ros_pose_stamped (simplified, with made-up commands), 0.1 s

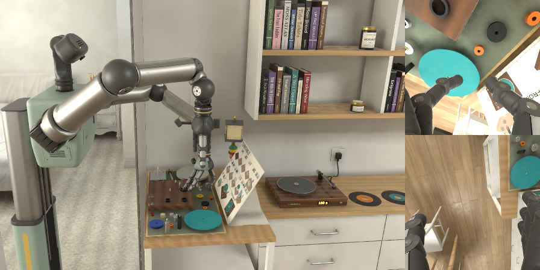R 571 -199 453, 0 0 -100, 0 100 0, 126, tips 0 -75 145, 23 74 147, 0 74 147, -23 74 147. L 604 211 128, 2 -23 -97, 84 53 -10, 30, tips 0 27 145, 23 -99 132, 0 -21 146, -23 -99 132. Base. Camera 519 -1475 954, 4 95 -32, 100 -3 2
right_pose: {position: {x: 0.5708, y: -0.1990, z: 0.4526}, orientation: {x: 0.000, y: -1.000, z: 0.001, w: 0.001}}
right_gripper: {position: 0.1261}
right_thumb: {thumb_x: 0.0000, thumb_y: -0.0753, thumb_z: 0.1451}
right_index: {index_x: 0.0230, index_y: 0.0736, index_z: 0.1467}
right_middle: {middle_x: 0.0000, middle_y: 0.0736, middle_z: 0.1467}
right_ring: {ring_x: -0.0230, ring_y: 0.0736, ring_z: 0.1467}
left_pose: {position: {x: 0.6039, y: 0.2108, z: 0.1284}, orientation: {x: 0.473, y: 0.874, z: -0.095, w: 0.066}}
left_gripper: {position: 0.0301}
left_thumb: {thumb_x: 0.0000, thumb_y: 0.0269, thumb_z: 0.1450}
left_index: {index_x: 0.0230, index_y: -0.0994, index_z: 0.1321}
left_middle: {middle_x: 0.0000, middle_y: -0.0209, middle_z: 0.1462}
left_ring: {ring_x: -0.0230, ring_y: -0.0994, ring_z: 0.1321}
base: {forward: 0.0000, left: 0.0000, turn_left: 0.000}

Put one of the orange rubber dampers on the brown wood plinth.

right_pose: {position: {x: 0.5711, y: -0.1991, z: 0.4524}, orientation: {x: 0.000, y: -1.000, z: 0.001, w: 0.001}}
left_pose: {position: {x: 0.6025, y: 0.2112, z: 0.0873}, orientation: {x: 0.474, y: 0.873, z: -0.094, w: 0.068}}
left_gripper: {position: 0.0287}
left_thumb: {thumb_x: 0.0000, thumb_y: 0.0248, thumb_z: 0.1450}
left_index: {index_x: 0.0230, index_y: -0.1031, index_z: 0.1284}
left_middle: {middle_x: 0.0000, middle_y: -0.0222, middle_z: 0.1462}
left_ring: {ring_x: -0.0230, ring_y: -0.1022, ring_z: 0.1295}
base: {forward: -0.0001, left: 0.0000, turn_left: 0.000}
